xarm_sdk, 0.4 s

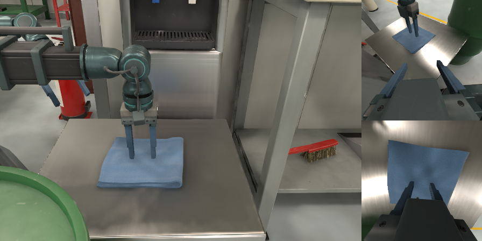R 420 -524 463, 2 -1 -100, 71 -71 2, 42. L 381 -275 548, 0 -76 -64, -100 0 0, 80. Camera 56 -971 909, 64 57 -52, 68 -74 3
right.set_servo_cartesian([420.4, -523.9, 462.8, 178.8, -0.1, 44.9])
right.set_gripper_position(451)
left.set_servo_cartesian([380.9, -274.9, 547.9, -179.8, -49.9, -90.1])
left.set_gripper_position(850)

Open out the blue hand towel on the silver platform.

right.set_servo_cartesian([388.1, -492.2, 463.5, 177.9, -0.1, 44.9])
left.set_servo_cartesian([381.0, -275.0, 548.0, -179.7, -49.8, -90.1])
